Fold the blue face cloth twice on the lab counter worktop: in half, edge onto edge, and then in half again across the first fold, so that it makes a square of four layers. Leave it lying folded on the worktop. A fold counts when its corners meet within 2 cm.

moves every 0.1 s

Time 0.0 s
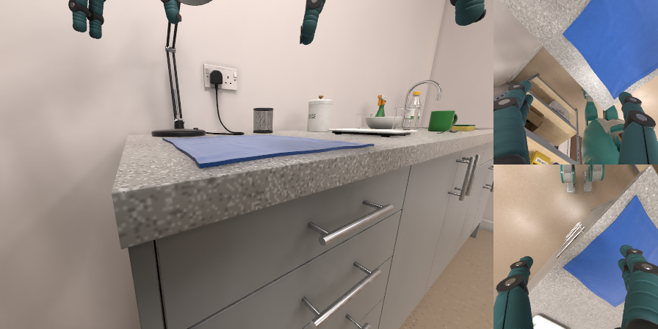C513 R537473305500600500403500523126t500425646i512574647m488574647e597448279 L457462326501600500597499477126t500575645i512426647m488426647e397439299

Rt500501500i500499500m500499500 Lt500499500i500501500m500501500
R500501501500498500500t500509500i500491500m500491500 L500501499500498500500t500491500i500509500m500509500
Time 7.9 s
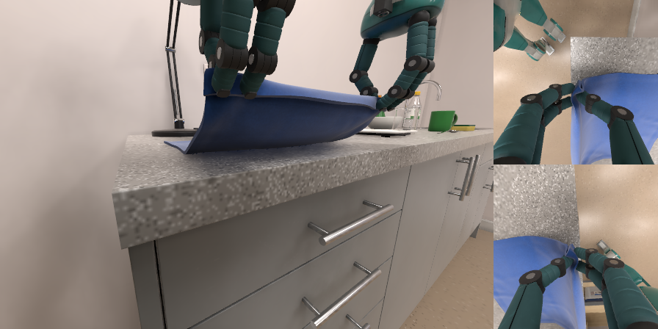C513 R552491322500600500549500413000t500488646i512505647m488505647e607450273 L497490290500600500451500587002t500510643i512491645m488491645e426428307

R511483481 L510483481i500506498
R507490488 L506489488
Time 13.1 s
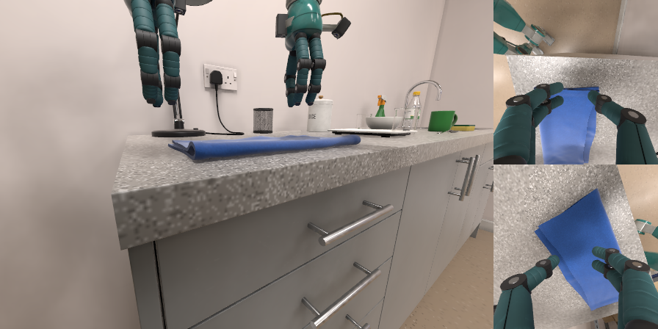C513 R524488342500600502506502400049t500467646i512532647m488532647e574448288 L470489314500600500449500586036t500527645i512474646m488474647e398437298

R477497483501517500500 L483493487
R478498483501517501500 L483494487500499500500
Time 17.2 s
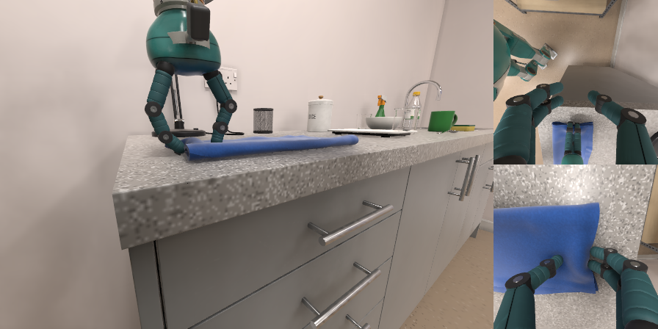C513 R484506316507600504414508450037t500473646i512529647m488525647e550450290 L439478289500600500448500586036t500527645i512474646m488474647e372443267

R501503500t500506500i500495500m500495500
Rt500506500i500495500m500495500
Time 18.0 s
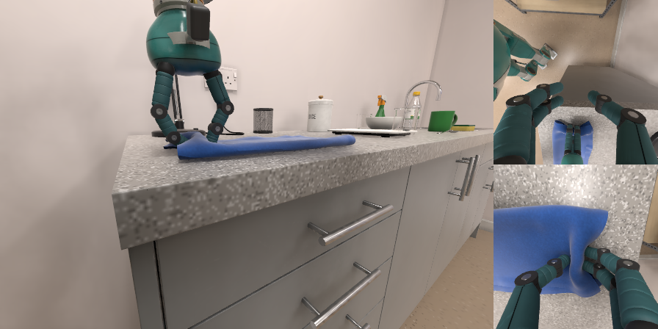C513 R484506316508600505414509450018t500483646i512520647m488516647e550450290 L439478289500600500448500586036t500527645i512474646m488474647e372443267

Rt500501500i500495500m500494500
Ri500495500m500494500
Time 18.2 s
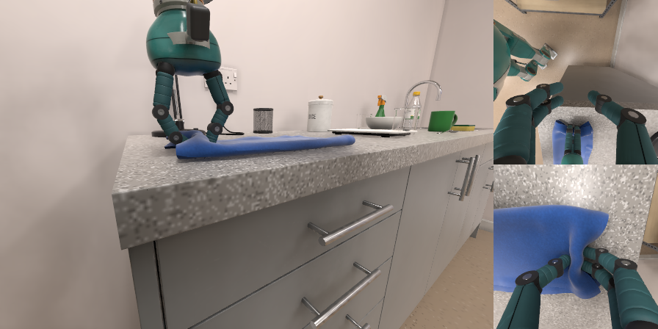C513 R484506316508600505414509450014t500484646i512517647m488513647e550450290 L439478289500600500448500586036t500527645i512474646m488474647e372443267

Ri500495500m500494500
Ri500495500m500493499
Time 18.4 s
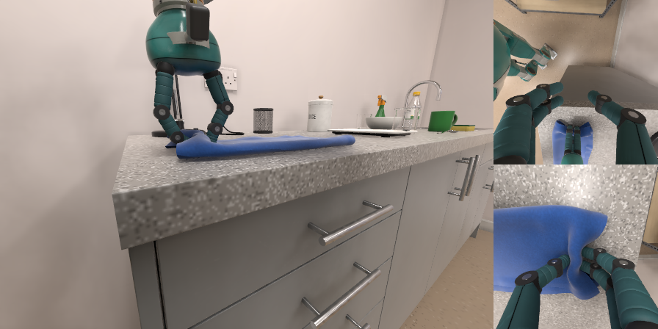C513 R484506316508600505414509450013t500483646i512515647m488511648e550450290 L439478289500600500448500586036t500527645i512474646m488474647e372443267

Ri500495500m500493499
Ri500494500m500492499
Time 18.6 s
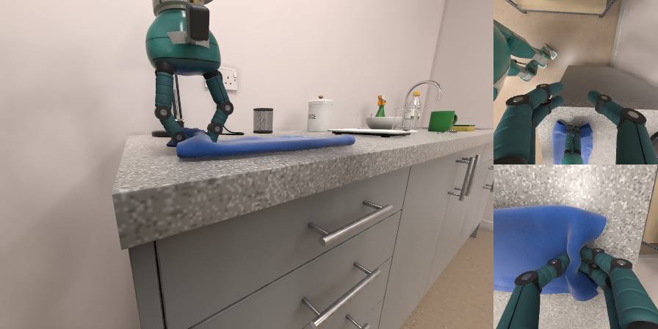C513 R484506316508600505414509450011t500483646i512512647m488509648e550450290 L439478289500600500448500586036t500527645i512474646m488474647e372443267

Ri500494500
Ri500494500m500492499
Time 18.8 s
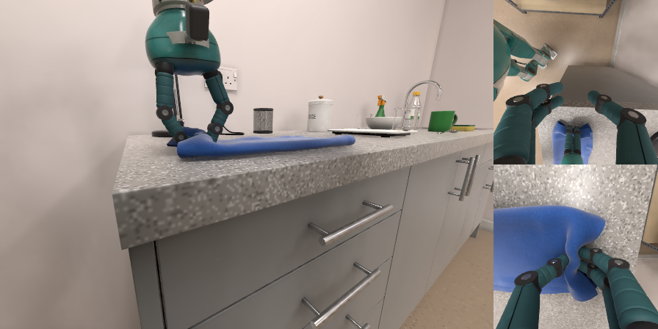C513 R482504319508600504413509451009t500482646i512510647m488507648e548449292 L437477292500600500449500586036t500527645i512474646m488474647e369442270

R501502500i500493499m500497498
R501497500t500502499i500493499m500497498
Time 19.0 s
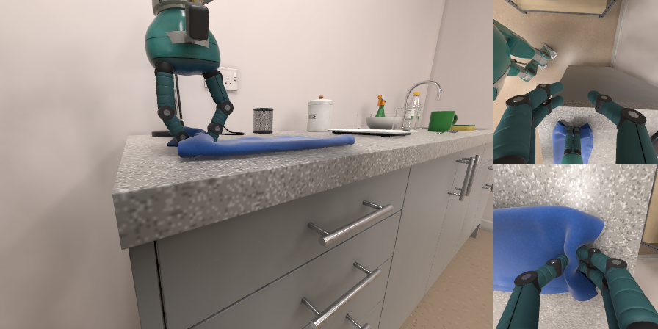C513 R482504318508600504413509451009t500482646i512508648m488507649e548449292 L437477292500600500449500586036t500527645i512474646m488474647e369442270

R500490500i500493499
R498478499i500495499
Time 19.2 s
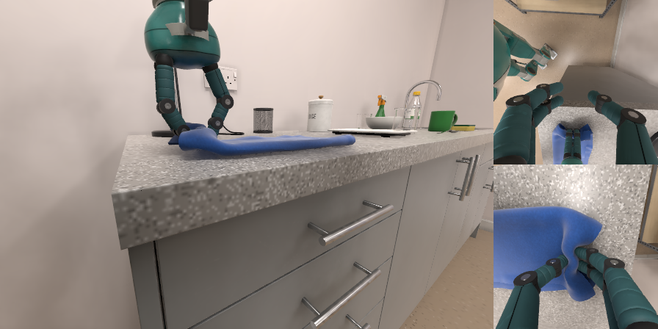C513 R484502316508600504414509450009t500481646i512506648m488507648e550449290 L439478289500600500448500586036t500527645i512474646m488474647e372443267

R495467497t500507497i500496497m500493497
R493462496t500512496i500493496m500490496
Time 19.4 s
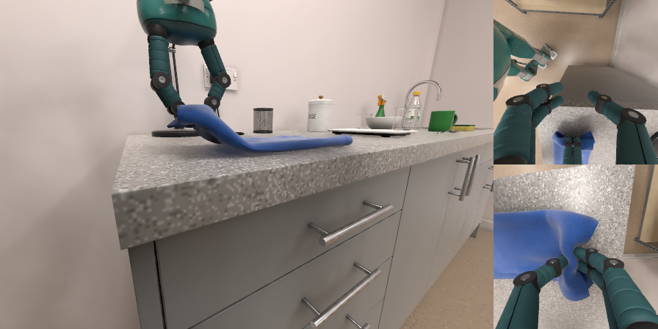C513 R482494315507600504414509450008t500481646i512505647m488506647e548446289 L439478289500600500448500586036t500527645i512474646m488474647e372443267

R491465495t500515495i500491495m500488495e488479492
R493474496
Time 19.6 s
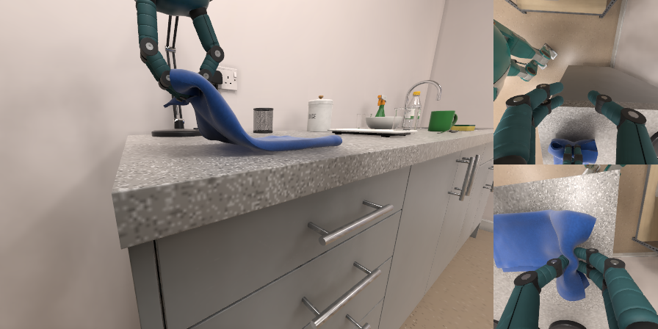C513 R480487314507600504414509450006t500483646i512505647m488506647e546441287 L439478289500600500448500586036t500527645i512474646m488474647e372443267

R495484497t500513495
hold
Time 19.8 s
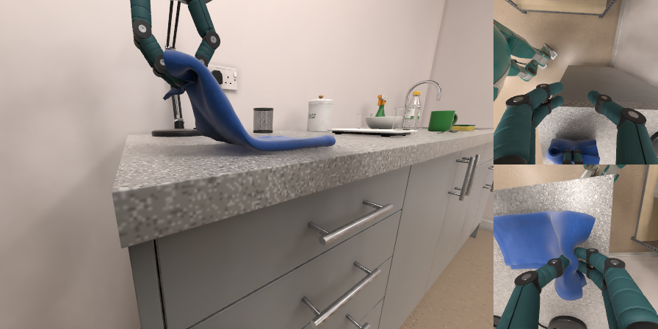C513 R478483316508600504413509451005t500483646i512505647m488506647e542438288 L437476292500600500449500586036t500527645i512474646m488474647e369441271

R499498499
R500500500
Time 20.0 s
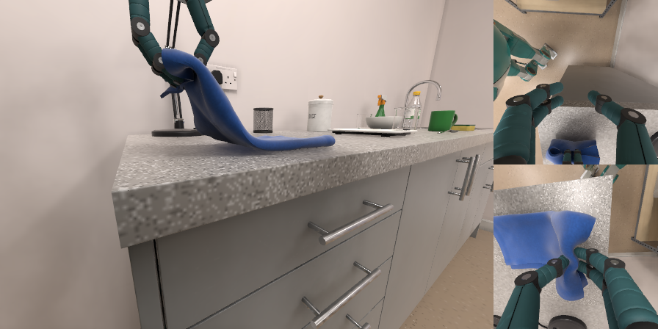C513 R479484313508600504414509450005t500483646i512505647m488506647e544438286 L439478289500600500448500586036t500527645i512474646m488474647e372443267

hold
hold
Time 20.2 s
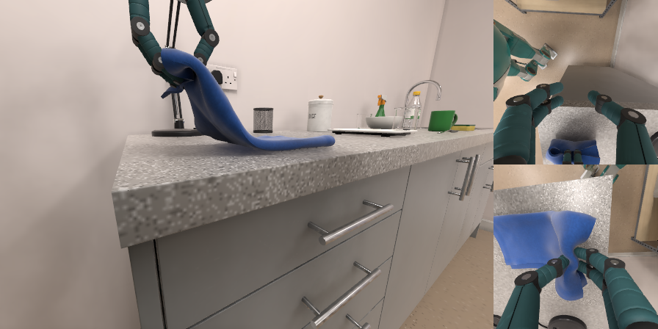C513 R479484314508600504414509450005t500483646i512505647m488506647e544438286 L439478289500600500448500586036t500527645i512474646m488474647e372443267

hold
hold
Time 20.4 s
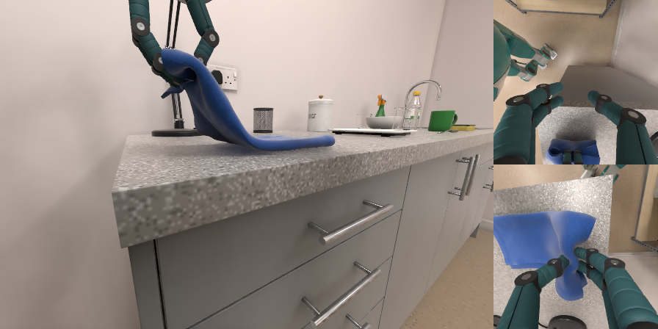C513 R480484314508600504414509450005t500483646i512505647m488506647e544438286 L439478289500600500448500586036t500527645i512474646m488474647e372443267

hold
hold
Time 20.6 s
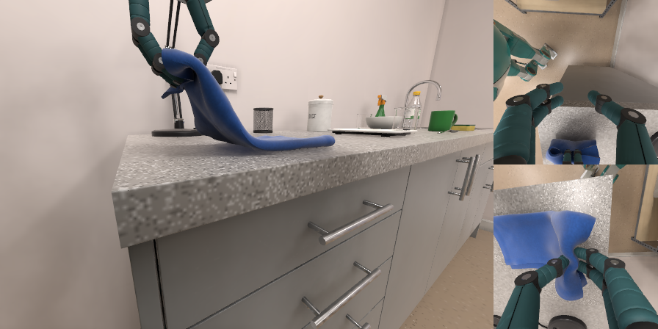C513 R480484314508600504414509450005t500483646i512505647m488506647e544439286 L439478289500600500448500586036t500527645i512474646m488474647e372443267

R505500503
R512499507499500501500
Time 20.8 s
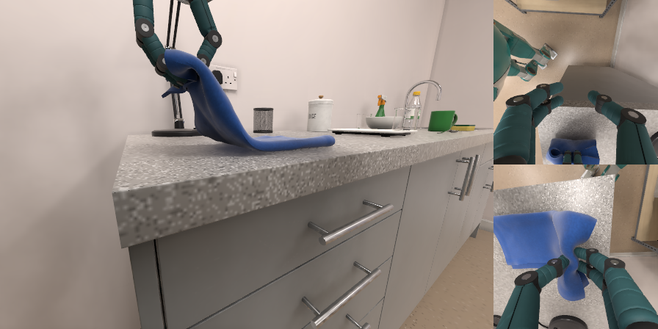C513 R478483317508600504413509451005t500483646i512505647m488506647e543437288 L437477292500600500449500586036t500527645i512474646m488474647e369442271

R522500514499499502500
R529502519499498502500
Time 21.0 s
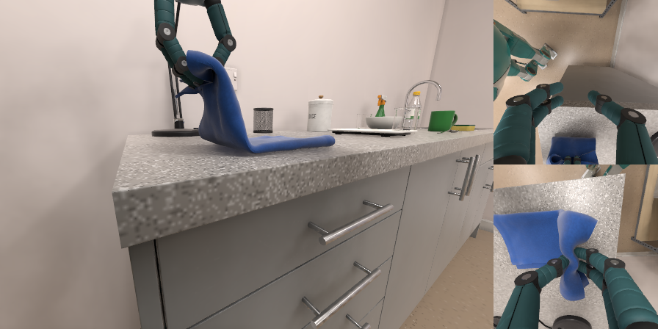C513 R485483320506600503414506450005t500483646i512505647m488506647e547438289 L437477292500600500449500586036t500527645i512474646m488474647e369442270

R532508521499499502500
R531514520499499502500
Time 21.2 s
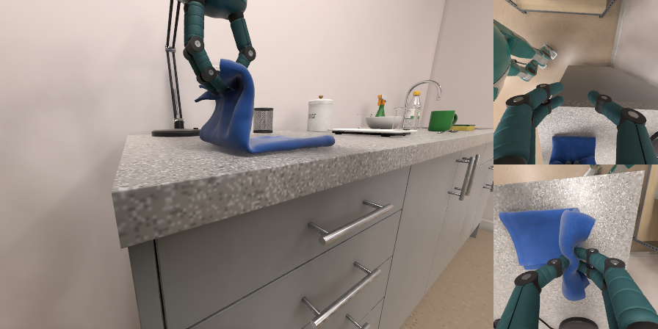C513 R492485321504600503414505449005t500483646i512505647m488506647e555441288 L439478289500600500448500586036t500527645i512474646m488474647e372443267

R529519519499499502500
R526521517499499501500e521511502
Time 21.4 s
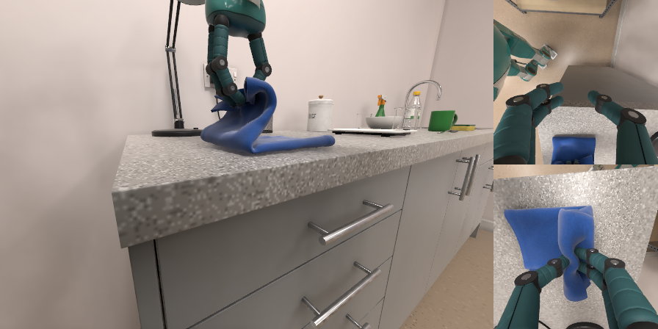C513 R500491327502600501415503448005t500483646i512505647m488506647e561445289 L439478289500600500448500586036t500527645i512474646m488474647e372443267

R522519514499498501500
R516515511499498502500
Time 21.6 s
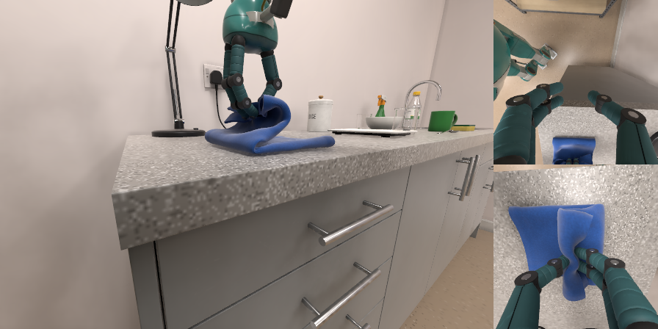C513 R504495329501600501416501446005t500483646i512505647m488506647e565447289 L439478289500600500448500586036t500527645i512474646m488474647e372443267

R511510507
R507505504
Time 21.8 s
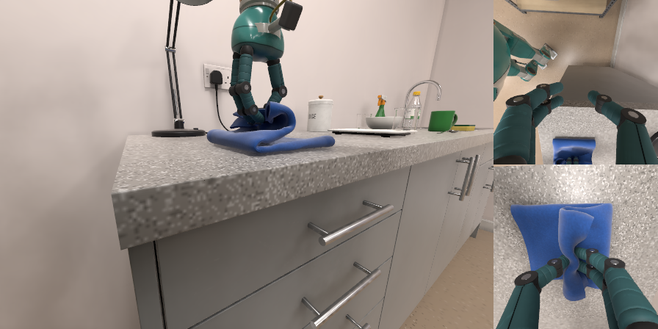C513 R506497331501600500416501446005t500483646i512505647m488506647e567449289 L439478289500600500448500586036t500527645i512474646m488474647e372443267

R503502502500500500500
hold
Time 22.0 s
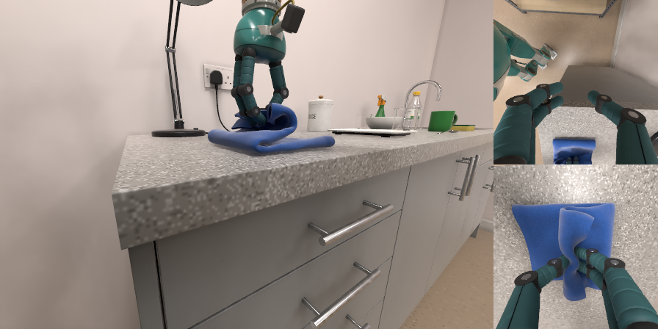C513 R507497331500600500416500446005t500483646i512505647m488506647e567449289 L439478289500600500448500586036t500527645i512474646m488474647e372443267

hold
hold
R502500500500501500500
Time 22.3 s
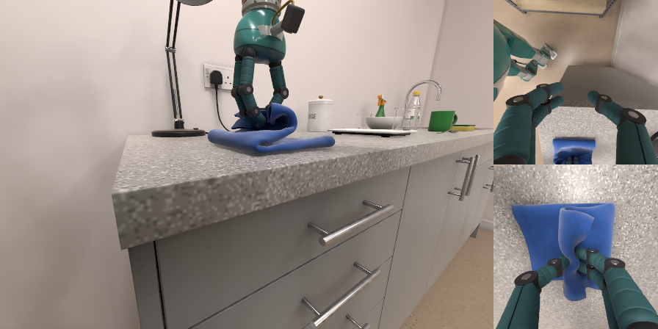C513 R507497331501600500416501446005t500483646i512505647m488506647e567449289 L439478289500600500448500586036t500527645i512474646m488474647e372443267

R504500500500502501500
R504500500500502501500
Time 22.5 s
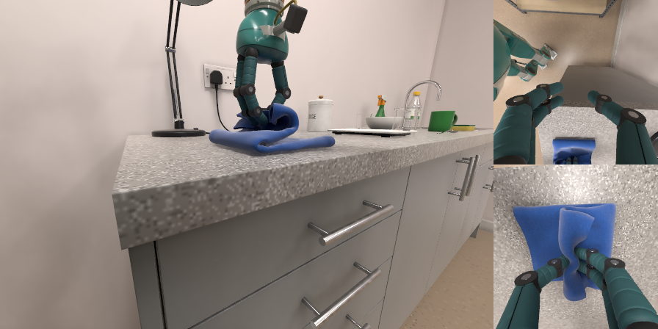C513 R508497331500600500415500448005t500483646i512505647m488506647e569450289 L439478289500600500448500586036t500527645i512474646m488474647e372443267

hold
hold
hold
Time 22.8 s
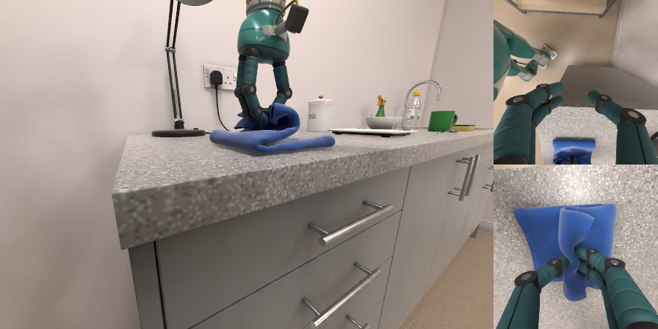C513 R508497331500600500414500448005t500483646i512505647m488506647e569450289 L439478289500600500448500586036t500527645i512474646m488474647e372443267

Rt500511496i500493497m500491496
Rt500502498i500503499m500501498
Rt500490499i500519500m500518499
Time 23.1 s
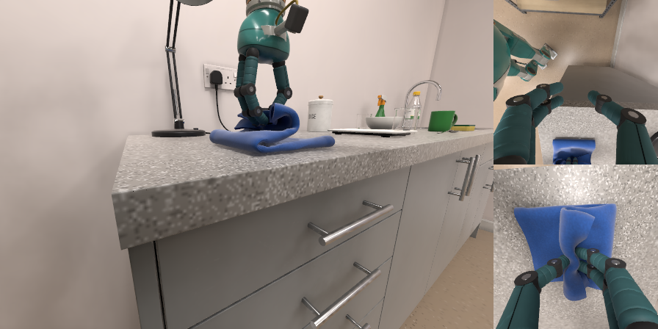C513 R508497331500600500414500448006t500483646i512506647m488507647e569450289 L439478289500600500448500586036t500527645i512474646m488474647e372443267

Rt500483500i500525500m500525499
Rt500482500i500526499m500526499
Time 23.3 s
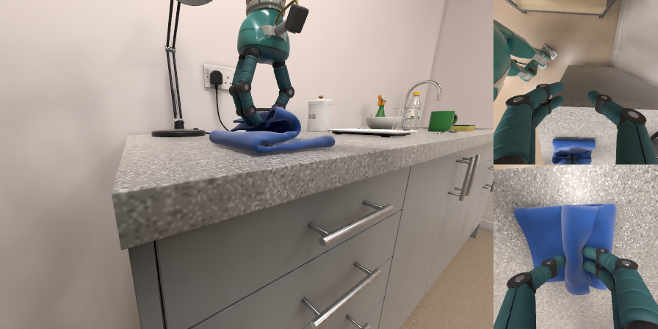C513 R508497331500600500414500448026t500476645i512519647m488518647e569450289 L439478289500600500448500586036t500527645i512474646m488474647e372443267

Rt500489501i500515500m500516500
Rt500496500m500506500
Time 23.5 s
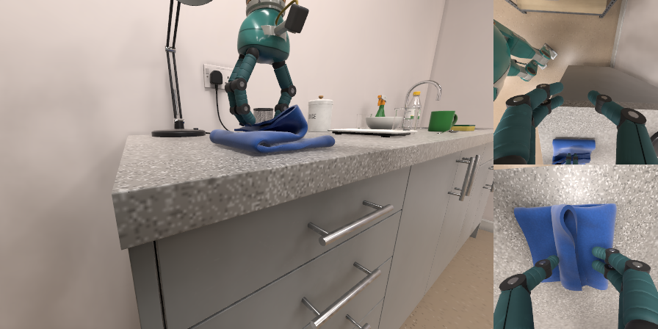C513 R508497331500600500414500448049t500466645i512532646m488532646e569450289 L439478289500600500448500586036t500527645i512474646m488474647e372443267

Ri500501500
R501500500
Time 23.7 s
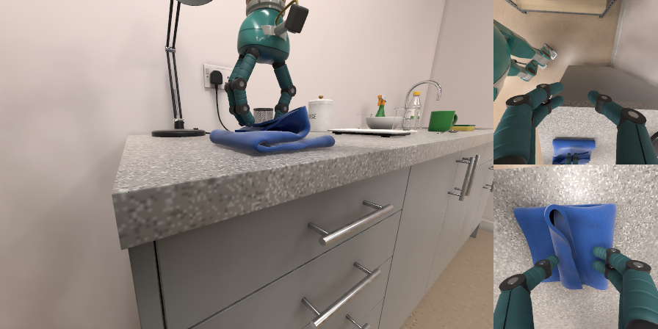C513 R508497331500600500414500448051t500466645i512533647m488533647e569450289 L439478289500600500448500586036t500527645i512474646m488474647e372443267

R504499502
R508497505
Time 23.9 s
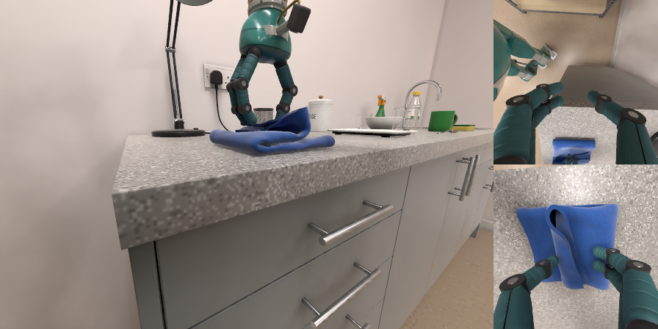C513 R509497332500600500414500448050t500466645i512533646m488533647e569450289 L439478289500600500448500586036t500527645i512474646m488474647e372443267

R514493508
R518487510
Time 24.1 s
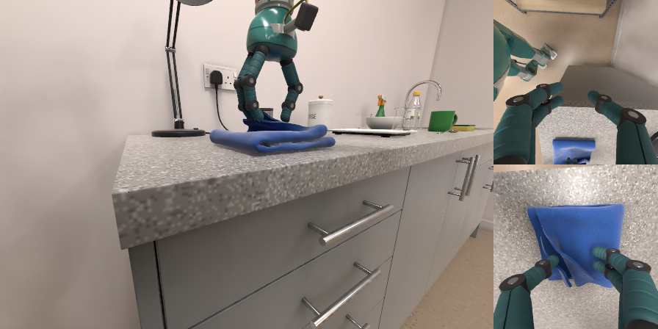C513 R513495334500600500414500448050t500466645i512533646m488533647e571449289 L439478289500600500448500586036t500527645i512474646m488474647e372443267

R518479510
R514472508
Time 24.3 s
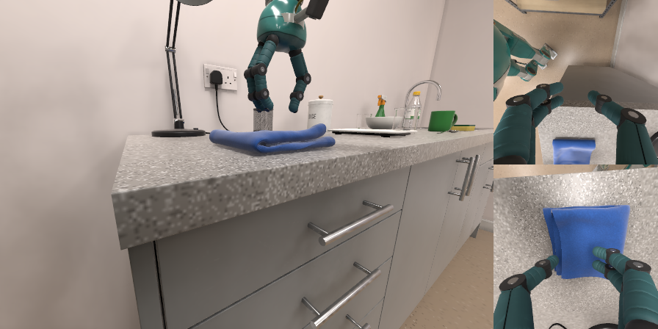C513 R516490336499600500414500448050t500466645i512533646m488533647e572447288 L439478289500600500448500586036t500527645i512474646m488474647e372443267

R509468506
R505467503
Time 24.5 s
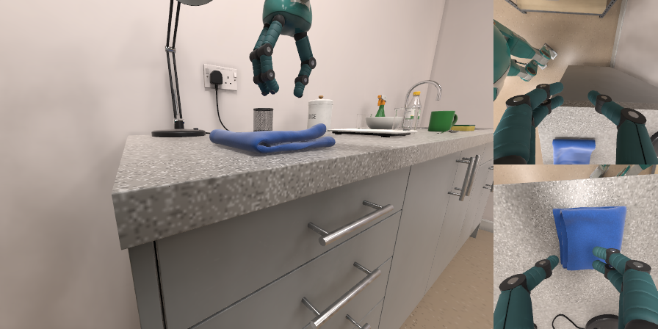C513 R518482337499600500414499448050t500466645i512533646m488533647e571444287 L439478289500600500448500586036t500527645i512474646m488474647e372443267

R502470501500500499500e491481495
R500476500
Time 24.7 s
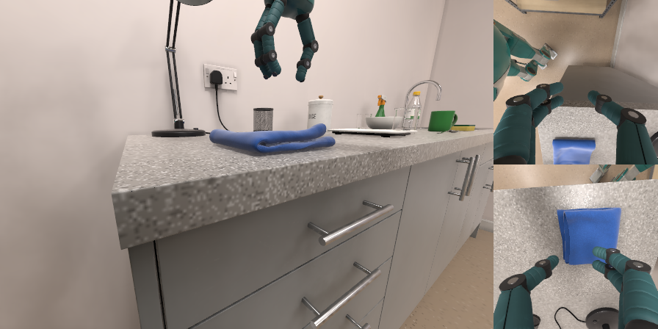C513 R518476337500600500414500448050t500466645i512533646m488533647e569440286 L439478289500600500448500586036t500527645i512474646m488474647e372443267

R499483500
R500491500
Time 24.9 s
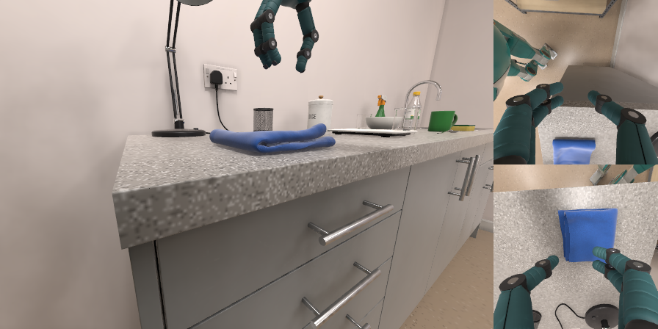C513 R517472339500600500414500449050t500466645i512533646m488533647e565437287 L437477292500600500449500586036t500527645i512474646m488474647e369442270

R500496500
R500499500
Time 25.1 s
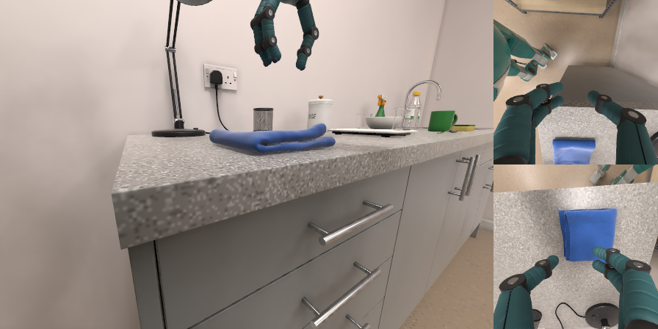C513 R518472337500600500414500448050t500466645i512533646m488533647e567437286 L439478289500600500448500586036t500527645i512474646m488474647e372443267

hold
hold
R501501499500495500500t500506500i500494500m500494500e502495498
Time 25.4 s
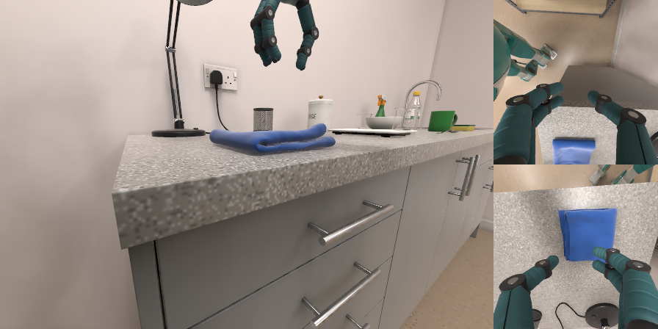C513 R518472337500600500415500447050t500466645i512533646m488533647e567437286 L439478289500600500448500586036t500527645i512474646m488474647e372443267

R502504498501488500500t500502500i500499500m500499500e507495497
R504507495501481500500t500504500i500497500m500497500e512500498
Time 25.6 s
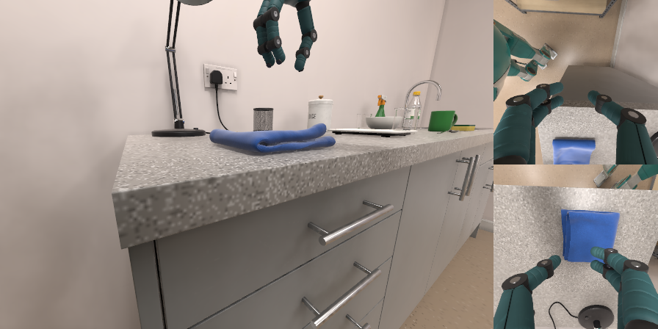C513 R519473336500600501422501438045t500469645i512530646m488530647e569436285 L439478289500600500448500586036t500527645i512474646m488474647e372443267

R505510492501477500500t500503500i500497500m500497500e516504499
R506511492501475500500t500505500i500495500m500495500
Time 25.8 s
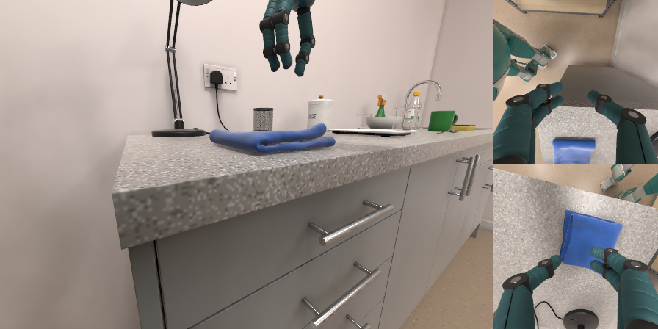C513 R520476334500600502435501424042t500470645i512529646m488529647e572437285 L439478289500600500448500586036t500527645i512474646m488474647e372443267

R506511492502474499500t500505500i500495500m500495500
R505512492502474499500t500505500i500495500m500495500
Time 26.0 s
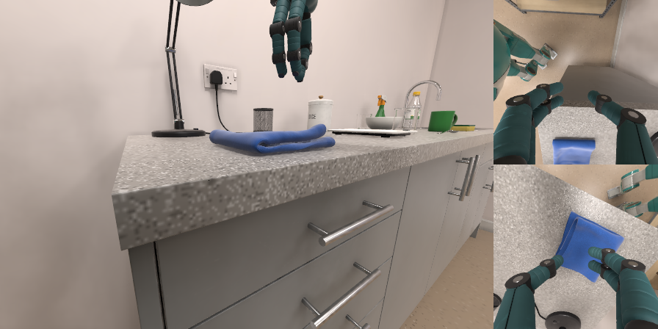C513 R521479333500600504451503413035t500474645i512526646m488526647e576439285 L439478289500600500448500586036t500527645i512474646m488474647e372443267

R505510491501474500500i500498500m500498500
R506511491501474500500t500507498i500495499m500494499
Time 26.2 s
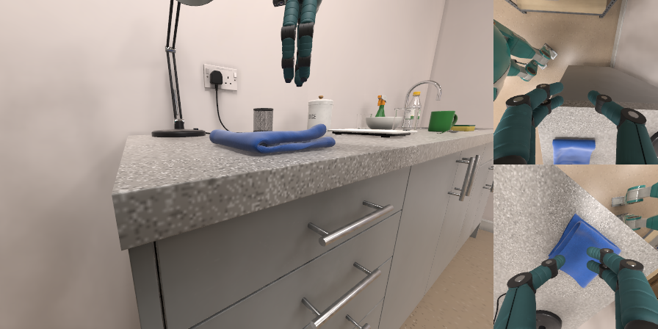C513 R523481331499600504470504405031t500476645i512524646m488524647e579441284 L439478289500600500448500586036t500527645i512474646m488474647e372443267

R506511492502474499500t500502500i500499500m500498500e515506497
R506511492501475499500t500499500m500499500e513505497
